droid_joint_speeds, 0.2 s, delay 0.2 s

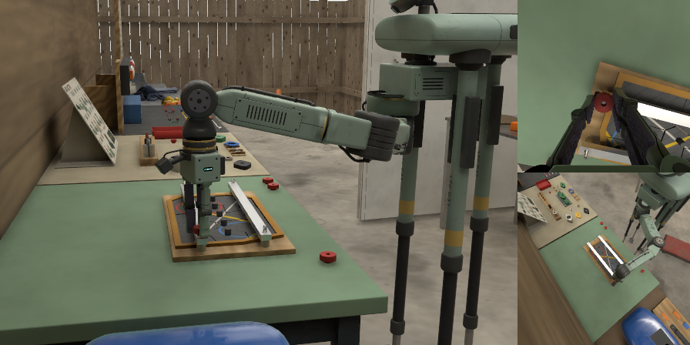R joints -66 97 79 68 -92 -103 160, 756 326 64, 0 0 -100, 28 -96 0, 28. Torso joints 619. Base. Camera 864 1447 428, -19 -96 -22, -98 19 0

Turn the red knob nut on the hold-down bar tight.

[0.00, 0.01, 0.03, 0.02, -0.02, 0.02, -1.55, 0.67, 0.006, 0.000, 0.000, 0.00]
